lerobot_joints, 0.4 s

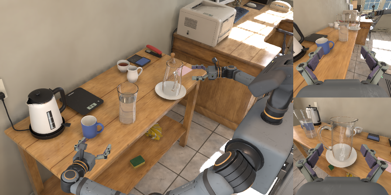R joints 2 63 66 151 -51 -96, 586 -510 167, 85 50 -14, 51 -86 1, 106. L joints 33 29 57 107 -86 -86, 625 246 162, 33 -94 -12, -94 -34 0, 106. Torso joints 656. Camera 10 796 1066, 44 -65 -62, -80 -60 6
{"right_j1.pos": 1.7, "right_j2.pos": 63.1, "right_j3.pos": 66.0, "right_j4.pos": 151.4, "right_j5.pos": -51.2, "right_j6.pos": -96.0, "right_grip.pos": 100, "left_j1.pos": 33.4, "left_j2.pos": 29.3, "left_j3.pos": 57.1, "left_j4.pos": 107.0, "left_j5.pos": -86.3, "left_j6.pos": -85.7, "left_grip.pos": 100, "t1.pos": 655.8}

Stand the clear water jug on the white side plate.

{"done": true}
